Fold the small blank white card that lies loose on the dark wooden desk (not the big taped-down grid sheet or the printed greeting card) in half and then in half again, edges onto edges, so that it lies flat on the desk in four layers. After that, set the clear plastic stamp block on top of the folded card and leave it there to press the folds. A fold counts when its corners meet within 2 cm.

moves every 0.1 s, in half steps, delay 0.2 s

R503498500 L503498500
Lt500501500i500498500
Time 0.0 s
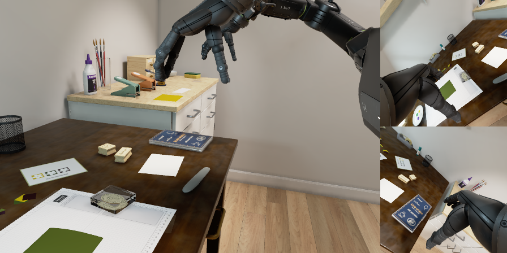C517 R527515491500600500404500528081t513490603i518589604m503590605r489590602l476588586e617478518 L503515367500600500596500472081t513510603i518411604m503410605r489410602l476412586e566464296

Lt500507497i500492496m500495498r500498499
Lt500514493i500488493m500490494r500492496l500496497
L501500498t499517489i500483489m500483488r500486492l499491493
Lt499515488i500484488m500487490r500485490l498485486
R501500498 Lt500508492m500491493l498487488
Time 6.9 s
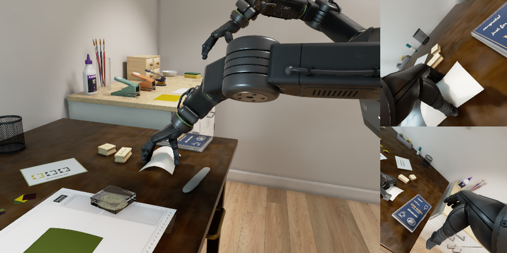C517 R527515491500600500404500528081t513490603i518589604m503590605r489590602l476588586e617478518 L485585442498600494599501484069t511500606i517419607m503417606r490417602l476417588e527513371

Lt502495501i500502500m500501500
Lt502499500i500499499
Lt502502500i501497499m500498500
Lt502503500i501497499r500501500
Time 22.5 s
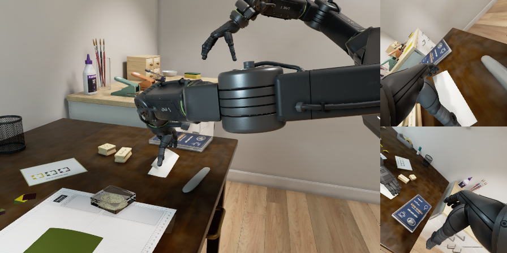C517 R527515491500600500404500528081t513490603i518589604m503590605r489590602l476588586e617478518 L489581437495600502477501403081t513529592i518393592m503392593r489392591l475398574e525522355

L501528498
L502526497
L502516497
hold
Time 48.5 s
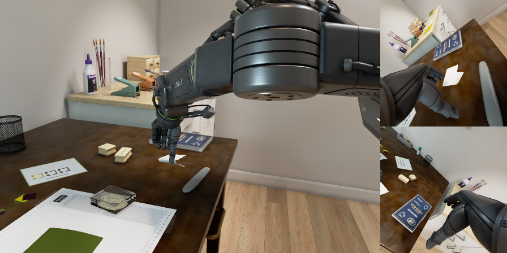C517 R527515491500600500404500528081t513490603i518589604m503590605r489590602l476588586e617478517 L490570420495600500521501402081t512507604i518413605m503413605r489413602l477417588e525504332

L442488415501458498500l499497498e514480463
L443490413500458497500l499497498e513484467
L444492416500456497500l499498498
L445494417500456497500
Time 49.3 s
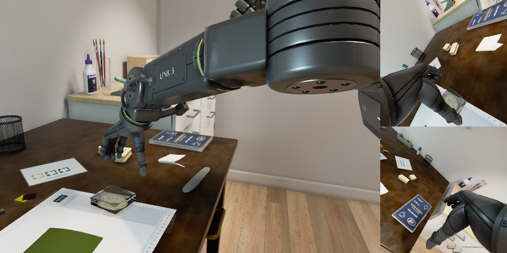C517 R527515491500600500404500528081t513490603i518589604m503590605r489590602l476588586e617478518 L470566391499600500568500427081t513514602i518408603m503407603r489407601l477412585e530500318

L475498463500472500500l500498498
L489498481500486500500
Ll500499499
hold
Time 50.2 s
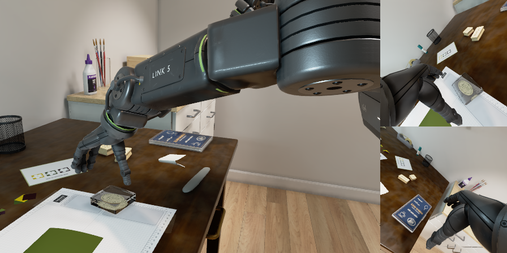C517 R527515491500600500404500528081t513490603i518589604m503590605r489590602l476588586e617478518 L462566381500600500584500446081t513514602i518408603m503407603r489407601l477411585e531499316

hold
hold
Ll499497498
hold
hold
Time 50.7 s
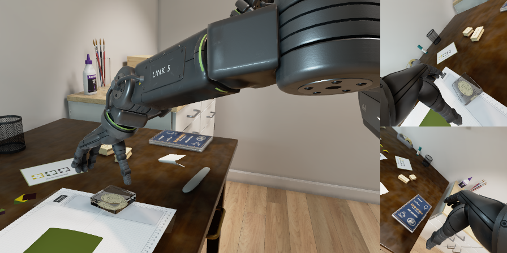C517 R527515491500600500404500528081t513490603i518589604m503590605r489590602l476588586e617478518 L462566381500600500584500446081t513514602i518408603m503407603r489407601l477411585e531499316

L504520524l500499499e489502524
L507544546e480514542
L508568552l500501500e478526548
L507578541e481532544
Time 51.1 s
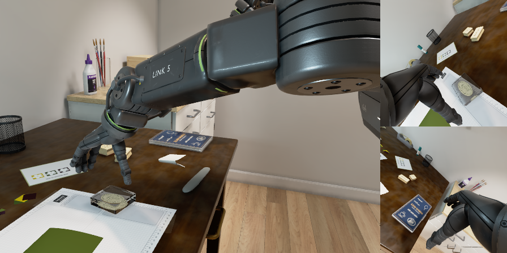C517 R527515491500600500404500528081t513490603i518589604m503590605r489590602l476588586e617478518 L462567382500600500584500446081t513514602i518408603m503407603r489407601l476408583e531499317

L506572522
L504558508
L504536501l500498499
L503516500
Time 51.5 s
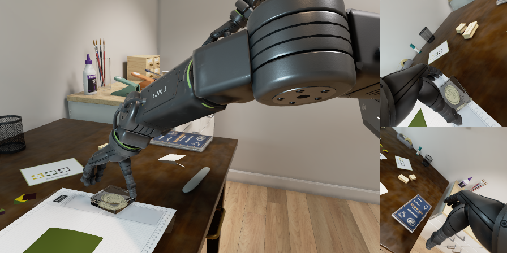C517 R526515491500600500404500528081t513490603i518589604m503590605r489590602l476588586e617478518 L463579390500600500584500446081t513514602i518407603m503407603r489406601l477411585e527504324

hold
Lt500497502i500504502m500503502r500503502l500504502
Lt500494502i500506502m500505502r500506502l500505503
Li500506502r500506501
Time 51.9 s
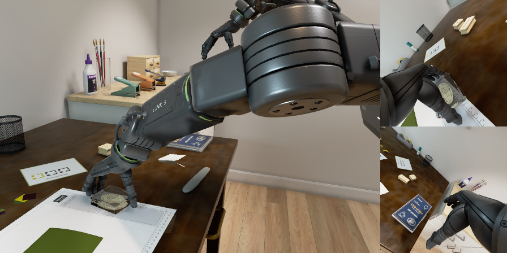C517 R527515491500600500404500528081t513490603i518589604m503590605r489590602l476588586e617478518 L464584390500600500584500446081t513514602i518407603m503407603r489406601l477410584e527506325

Lt500493502m500505501r500506500l500501501
Lt500495501i500504501m500505500r500505500
Lt499500500i500507501m500505500r500505500
Lm500504500r500505500l500503502
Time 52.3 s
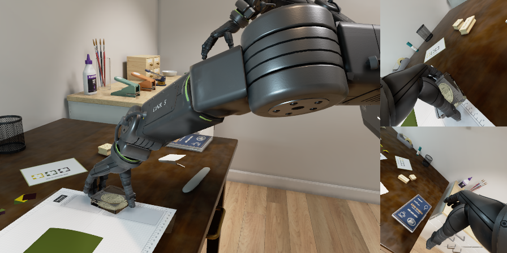C517 R527515491500600500404500528081t513490603i518589604m503590605r489590602l476588586e617478518 L464584390500600500584500446081t513508604i518414605m503412605r489413602l477414587e527506325

Lt500497500i500504500m500505500r500505500
Lt500494500i500498500m500505500r500505500l500503502
Lm500505500r500505500l500503501
Lt500501500m500505500r500501500l500503502
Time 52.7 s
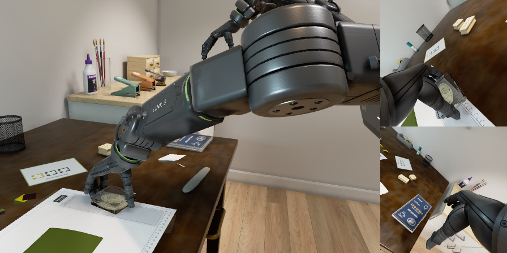C517 R527515491500600500404500528081t513490603i518589604m503590605r489590602l476588586e617478518 L463584390500600500584500446075t512506604i518420606m504418605r489419602l477416588e527506325

Lt500495501i500503500m500501500r500501500l500505502
Lt500485502i500508501m500502500r500502500
Lt500475501i500511501m500504500r500503500l500502501
Lt500476500i500510501m500506500r500504500
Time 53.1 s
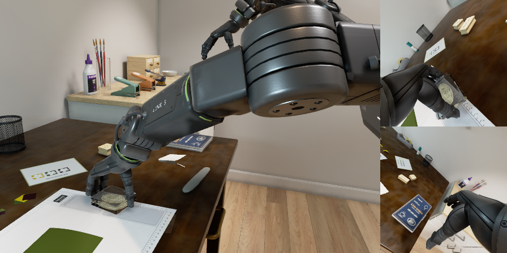C517 R527515491500600500404500528081t513490603i518589604m503590605r489590602l476588586e617478518 L463584390500600500584500446073t513505604i518418606m503421605r489422602l477421590e527506325

Li500511501
Lm500507500
Lt499479500
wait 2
L506468505500498500500
L512440514500496500500
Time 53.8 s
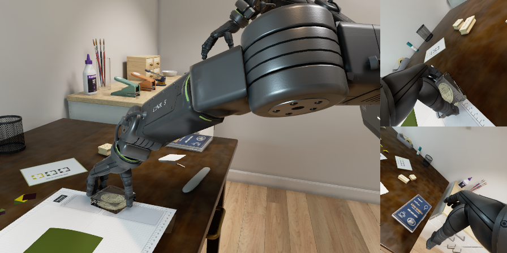C517 R527515491500600500404500528081t513490603i518589604m503590605r489590602l476588586e617478518 L464584390500600500584500446068t513501605i518420606m503421605r489421602l477423591e527506325

L526418535500494500500
L541416557500494500500e500448520
L556430578500494500500
L565446596500492500500
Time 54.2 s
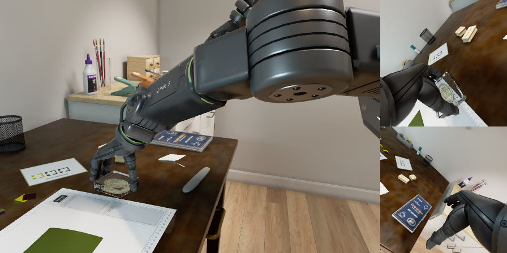C517 R527515491500600500404500528081t513490603i518589604m503590605r489590602l476588586e617478518 L466574393500600500586500449068t513501605i518420606m503421605r489421602l477423591e527502325

L568464601500492500500
L568476601500494500500
L565486593500494500500e492486569
L557492580501494498500e493490568
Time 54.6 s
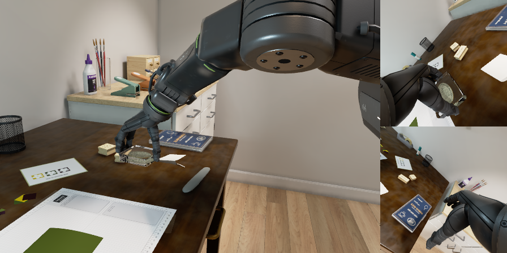C517 R527515491500600500404500528081t513490603i518589604m503590605r489590602l476588586e617478518 L477565410500600500588500453068t513501605i518420606m503420605r489421602l477423591e526495332

L539496551t498479500r501505501
hold
hold
L501498498
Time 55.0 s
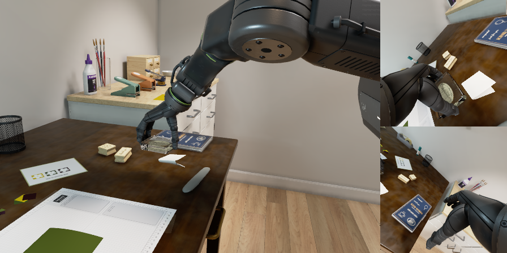C517 R527515491500600500404500528081t513490603i518589604m503590605r489590602l476588586e617478518 L486564423500600500589500455068t513501605i518420606m503420605r489421602l477423591e525493342

Lr500504500
L502498501
L510498513
L522500527
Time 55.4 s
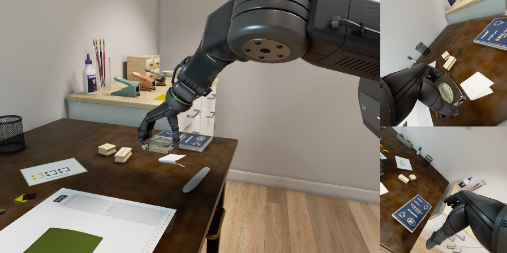C517 R527515491500600500404500528081t513490603i518589604m503590605r489590602l476588586e617478518 L486564423501600500589500455068t512501605i518420606m503420605r489421602l477423591e525493343

L531502542
L534504547
L533510546
L527518536
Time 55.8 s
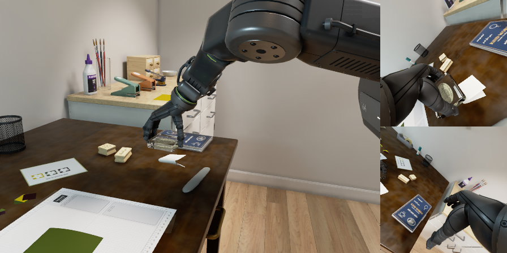C517 R527515491500600500404500528081t513490603i518589604m503590605r489590602l476588586e617478518 L489565428501600500589500455068t512501605i518420606m503420605r489421602l477423591e525494346

L518532522e498516532
L510540510
L503542502
L504540501
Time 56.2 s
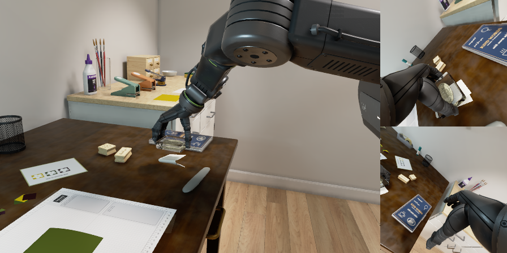C517 R527515491500600500404500528081t513490603i518589604m503590605r489590602l476588586e617478518 L494569434501600500589500455068t512501605i518420606m503420605r489421602l477423591e525496353

L504538501
L504538501
L502536501
L502536501
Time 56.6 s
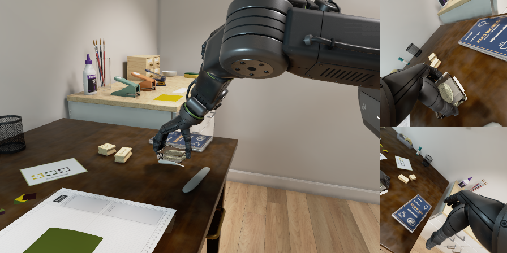C517 R527515491500600500404500528081t513490603i518589604m503590605r489590602l476588586e617478518 L494576435501600500589499455068t512501605i518420606m503420605r489421602l477423591e524500355

L503532500
L503526500t500479500i499511501m501507500e500514513
L503516500
hold
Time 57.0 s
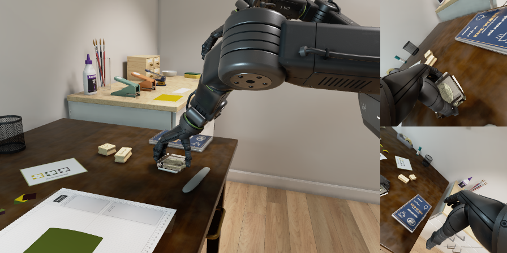C517 R527515491500600500404500528081t513490603i518589604m503590605r489590602l476588586e617478518 L494583435501600500589499455068t512501605i518420606m503420605r489421602l477423591e524505357

hold
L502502497500500500500
hold
L502502497t501484501i500508501m500505500r500503500
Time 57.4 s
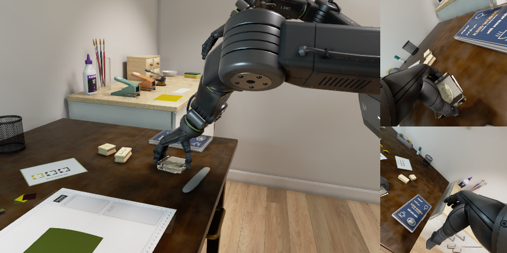C517 R527515491500600500404500528081t513490603i518589604m503590605r489590602l476588586e617478518 L494584436500600500589500455068t512501605i517420606m504421605r489421602l477422591e524505358

Lt500495501i500503501m500502500r500501500
Lt500501500i500499500m500499500r500499500l500499500
Lt500501500i500499500m500499500r500499500
Lt500501500i500498500m500498500r500498500l500498499
Lt500502500i500498500m500497500r500497500l500497499
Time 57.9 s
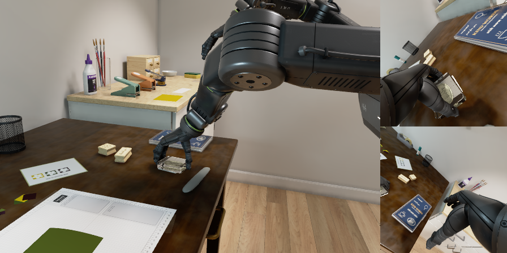C517 R527515491500600500404500528081t513490603i518589604m503590605r489590602l476588586e617478518 L494584436500600500589500455071t512503604i517419606m503420605r489421602l477422591e524505358

L501500498t500505499i500495499m500493500r500492500l501496498
Lt500510497i500489496m500489499r500490499l500488494
Lt500510496r500490499l500491495
Lt500506498i500495498l500494497
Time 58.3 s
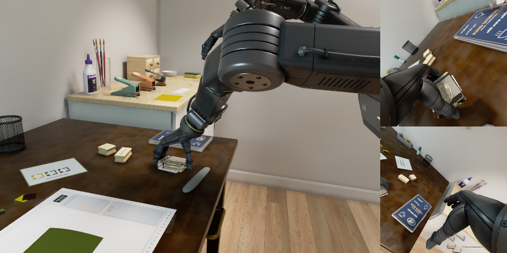C517 R527515491500600500404500528081t513490603i518589604m503590605r489590602l476588586e617478518 L494584436500600500589500455078t512506604i517416606m503416605r489417602l477420590e524505358

L501494496t500501500l499496498
L499468494m500500499
L499436489i500501500l499497498
L497408478
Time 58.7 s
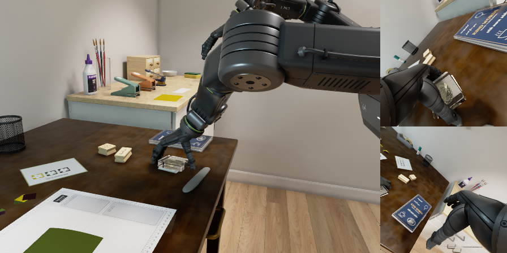C517 R527515491500600500404500528081t513490603i518589604m503590605r489590602l476588586e617478518 L494584436500600500589500455081t512515601i517407602m503408604r489407601l477412586e524505358

L497396462l500498498e507434452
L491396443e511434437
L488404427l499497498e515440425
L486422421e517454419
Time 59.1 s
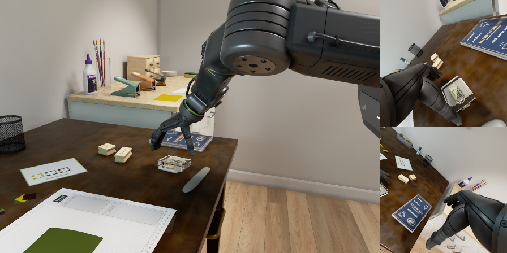C517 R527515491500600500404500528081t513490603i518589604m503590605r489590602l476588586e617478518 L494571432500600500589500455081t512514602i517408602m503408604r489407601l477411585e524497352

L488440425l499497498
L493462447l500499499
hold
Ll500499499
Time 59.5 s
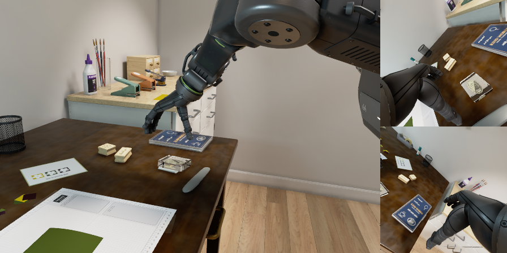C517 R527515491500600500404500528081t513490603i518589604m503590605r489590602l476588586e617478518 L491556420500600500589500455081t512514602i517408602m503408604r489407601l476409584e527488338

Ll499497498
Ll499497498
hold
Ll500499499
